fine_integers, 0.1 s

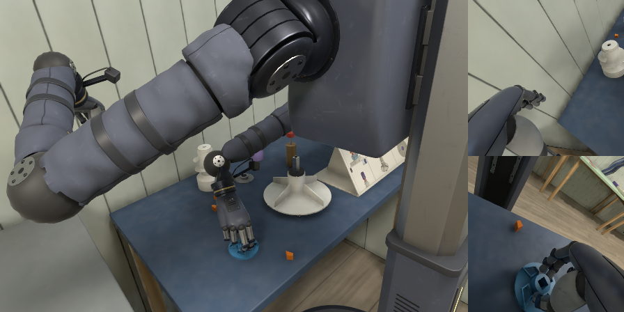R 270 141 27, 0 0 -100, -94 35 0, 29, tips 15 23 124, 23 70 125, 6 65 126, -10 40 67, -21 39 60. L 560 332 322, 0 0 -100, -87 50 0, 96, tips 15 12 123, 21 -106 124, 4 -106 125, -13 -107 122, -28 -104 102. Base. Camera -217 512 587, 71 -55 -44, -65 -75 -11
26989,14079,2663,-17876,25829,35,2912,1503,2339,12435,2344,7022,12543,618,6480,12557,-980,4021,6659,-2085,3888,5997,55950,33245,32236,15745,-27160,-21,9600,1503,1199,12308,2110,-10567,12423,398,-10621,12530,-1254,-10689,12155,-2814,-10437,10222,0,0,0

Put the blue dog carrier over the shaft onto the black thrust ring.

27012,14064,2617,-17872,25827,18,1151,1604,3539,12235,2344,6322,12443,618,6280,12457,-980,4021,6359,-2085,3888,5797,55955,33247,32234,15745,-27160,-24,9600,1501,1197,12309,2111,-10566,12424,397,-10619,12530,-1256,-10691,12154,-2816,-10436,10223,21,0,-2
